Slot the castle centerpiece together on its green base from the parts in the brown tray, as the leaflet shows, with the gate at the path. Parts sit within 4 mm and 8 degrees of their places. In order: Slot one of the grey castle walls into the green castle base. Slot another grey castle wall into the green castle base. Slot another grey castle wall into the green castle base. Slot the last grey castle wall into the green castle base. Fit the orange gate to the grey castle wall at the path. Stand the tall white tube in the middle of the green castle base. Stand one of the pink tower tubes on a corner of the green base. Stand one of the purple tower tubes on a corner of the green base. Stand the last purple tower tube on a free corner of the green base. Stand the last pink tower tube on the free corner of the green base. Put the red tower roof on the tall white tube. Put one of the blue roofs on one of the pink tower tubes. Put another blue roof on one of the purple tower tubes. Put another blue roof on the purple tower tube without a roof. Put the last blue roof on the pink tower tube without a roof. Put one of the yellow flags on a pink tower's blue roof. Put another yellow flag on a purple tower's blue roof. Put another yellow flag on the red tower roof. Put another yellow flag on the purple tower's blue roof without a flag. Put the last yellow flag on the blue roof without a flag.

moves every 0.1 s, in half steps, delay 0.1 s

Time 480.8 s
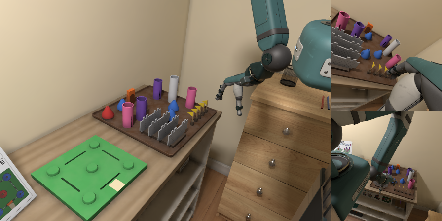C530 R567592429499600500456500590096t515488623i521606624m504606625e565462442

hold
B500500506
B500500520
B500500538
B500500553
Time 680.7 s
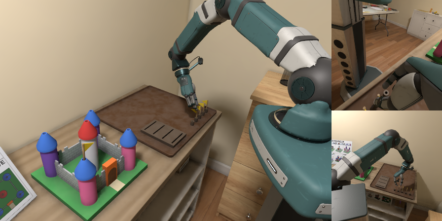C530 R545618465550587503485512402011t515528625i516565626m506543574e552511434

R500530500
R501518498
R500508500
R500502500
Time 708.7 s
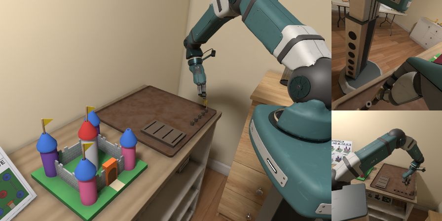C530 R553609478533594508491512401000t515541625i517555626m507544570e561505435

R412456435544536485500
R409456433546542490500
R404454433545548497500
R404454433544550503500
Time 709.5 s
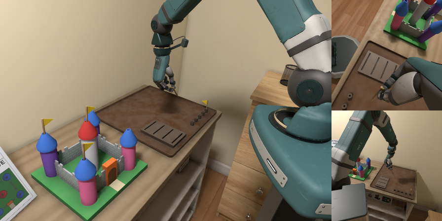C530 R514591451554579530441561448000t515541625i517555626m507544570e550478404

R402468437522562532500
R402470434515562535500
R400474433509562539500
R400478433503562545500
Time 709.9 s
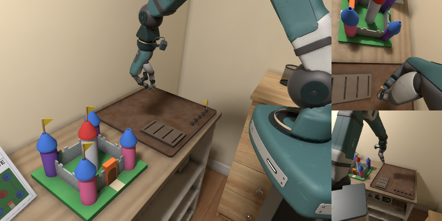C530 R493584437548585520414551489000t515541625i517555626m507544570e550472392

R402482432497562548500
R405484431490560549500
R407486432484558551500
R410490436480552550500
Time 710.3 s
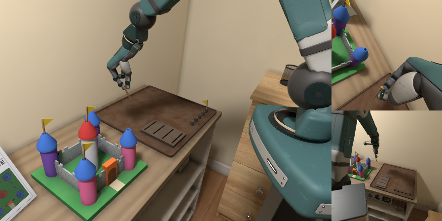C530 R473580423523597503407522529000t515541625i517555626m507544570e550469385

R419492443478546545500
R437502453478536536500
R454508467483524527500
R475510482492514516500
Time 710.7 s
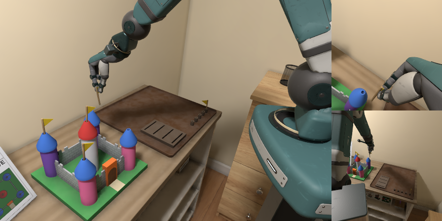C530 R455579411490598486418500557000t515541625i517555626m507544570e548470381

R490504493496504507500
hold
hold
R501506498
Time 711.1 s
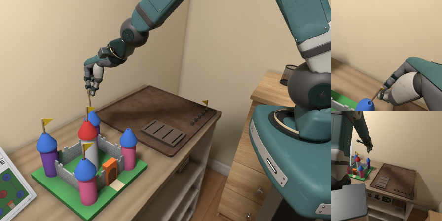C530 R452580409482597482422497562000t515541625i517555626m507544570e546471380

R503512499
R503516499499500502500
R500516500
R500516500
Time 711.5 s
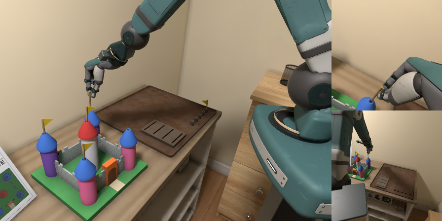C530 R452582409482597482422497562000t515541625i517555626m507544570e544471381

R500518500500500500500
R500520500
R500522500
hold
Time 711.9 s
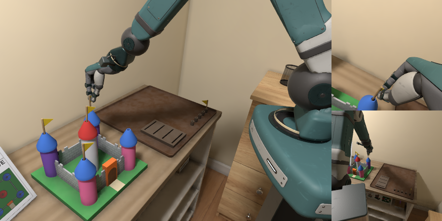C530 R452586409482597482422497562000t515541625i517555626m507544570e543473381

R502504501
R502500501
hold
Rt500503499i500497499
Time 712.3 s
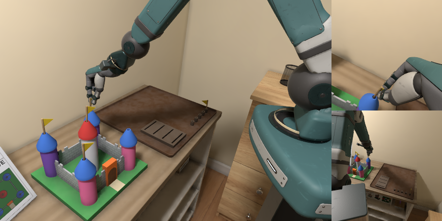C530 R452587409482597482422497562000t515541625i517555626m507544570e542473382

Rt500501500i500499500
Rt500499500i500501500
Rt500497500i500503500
Rt500495500i500505500
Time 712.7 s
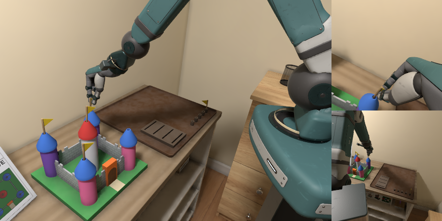C530 R452587409482597482422497562000t515540625i516556626m507544570e542473382

Rt500492500i499507500m500500502
Ri499504500
Rm500500502
Rm499500502
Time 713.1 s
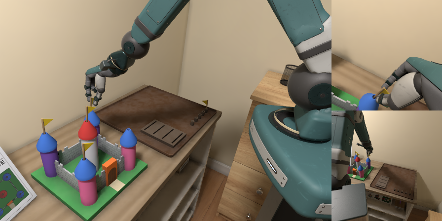C530 R452588409482597482422497562005t515533625i516562626m507544572e542473382

hold
Rm500500502
hold
Rm500500501
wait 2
R500482500
R504464502t500496500i500504500
